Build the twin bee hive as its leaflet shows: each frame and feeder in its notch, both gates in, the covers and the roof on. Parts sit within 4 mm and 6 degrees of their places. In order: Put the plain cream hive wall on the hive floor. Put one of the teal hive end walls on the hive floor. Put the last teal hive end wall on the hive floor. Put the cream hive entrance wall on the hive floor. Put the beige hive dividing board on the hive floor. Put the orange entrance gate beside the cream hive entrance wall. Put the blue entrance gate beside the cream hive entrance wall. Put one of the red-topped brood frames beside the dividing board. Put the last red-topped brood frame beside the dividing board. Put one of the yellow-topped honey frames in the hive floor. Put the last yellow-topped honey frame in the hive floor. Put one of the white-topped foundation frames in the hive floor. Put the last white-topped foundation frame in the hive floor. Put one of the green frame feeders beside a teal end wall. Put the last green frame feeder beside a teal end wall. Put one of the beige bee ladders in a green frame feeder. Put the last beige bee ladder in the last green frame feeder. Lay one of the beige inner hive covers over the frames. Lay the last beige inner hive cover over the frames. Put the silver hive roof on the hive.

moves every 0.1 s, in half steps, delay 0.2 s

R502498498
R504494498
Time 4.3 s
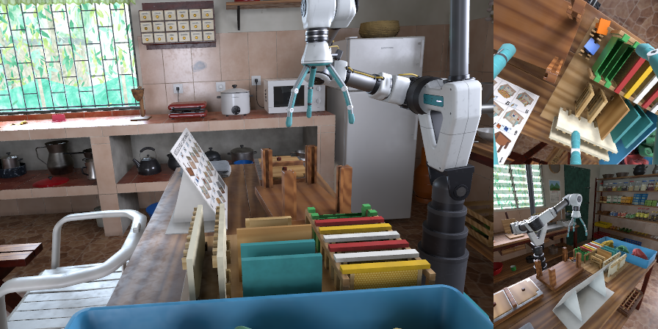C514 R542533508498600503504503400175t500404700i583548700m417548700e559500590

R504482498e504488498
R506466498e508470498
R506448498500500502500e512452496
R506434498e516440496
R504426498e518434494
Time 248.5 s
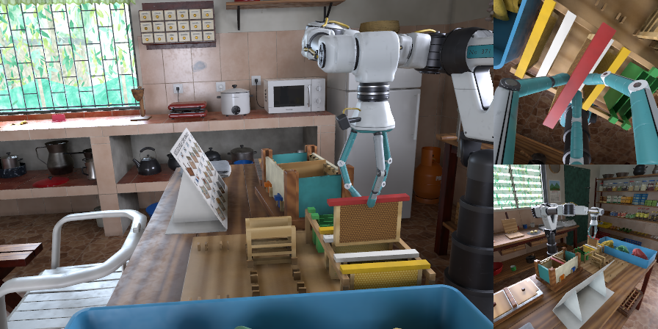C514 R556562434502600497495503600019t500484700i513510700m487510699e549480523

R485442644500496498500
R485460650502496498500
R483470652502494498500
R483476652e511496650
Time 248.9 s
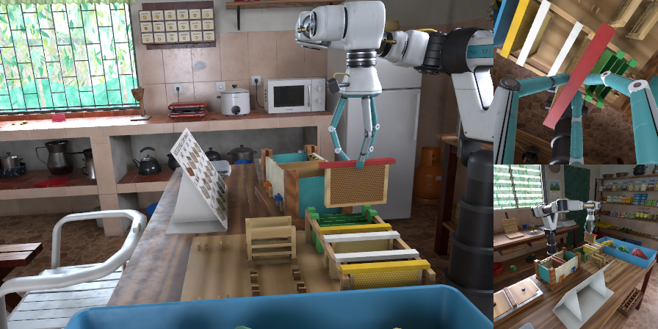C514 R554548452502600497493503600019t500484700i513510700m487510699e547472541

R483478650502494500500
R483478652
R483480652502494500500
R483480650
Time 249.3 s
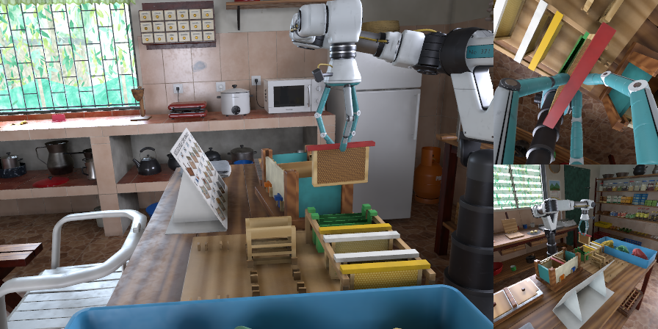C514 R550544477502600497490503599019t500484700i513510700m487510699e548471565

R483480650502494498500
R485480648e565516641
R487480648502494498500
R487478648
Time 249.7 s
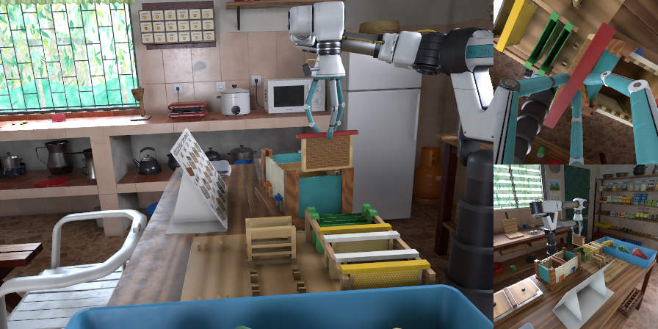C514 R547541500502600497487503599019t500484700i513510700m487510699e554474589

R487478650502494500500
R485484652
R485494650502496500500
R487524630502496500500
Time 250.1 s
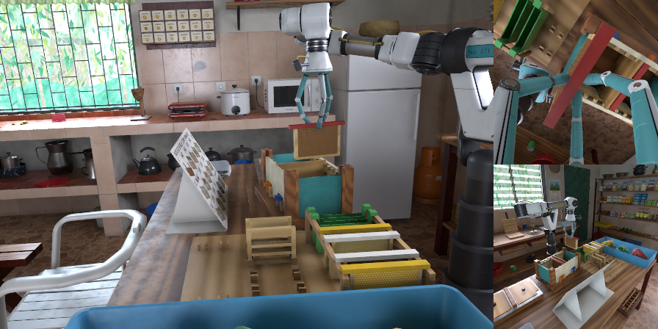C514 R544539524503600497485503599019t500484700i513510700m487510699e565477610

R490552602
R495566564
R497560532
R502540512
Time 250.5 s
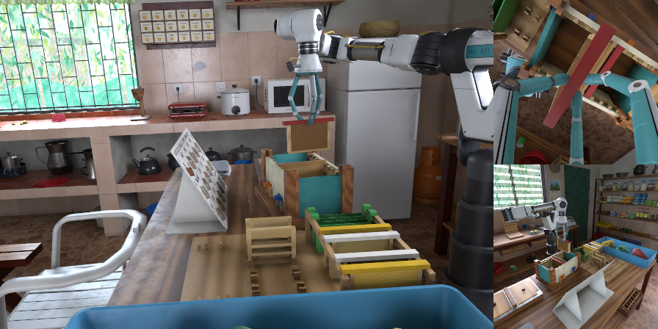C514 R541541546503600497482503598019t500484700i513510700m487510699e579484625

hold
hold
hold
hold
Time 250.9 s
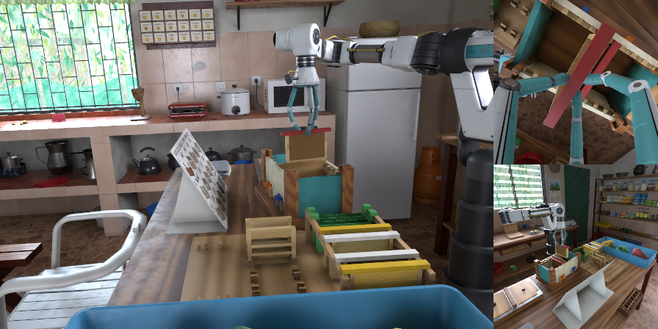C514 R541549550503600498482503598019t500484700i513510700m487510699e582487628

R502518504496498502500
R502542508494498504500
R502572508492498504500
R502590506
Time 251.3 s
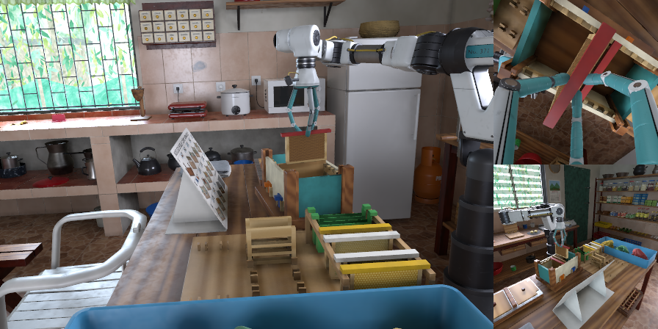C514 R541551551503600497482503598019t500484700i513510700m487510699e582487628

R502598500
R502596498498500504500
R502582498498500506500
R502564498498500508500
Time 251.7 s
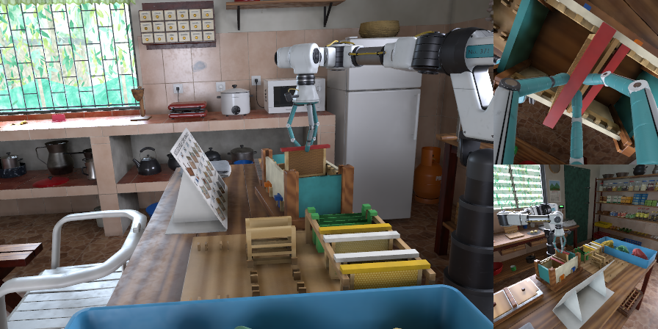C514 R540565551501600494481506598019t500484700i513510700m487510699e586491630

R504540498
R504520498500500504500
hold
R504498498500500502500
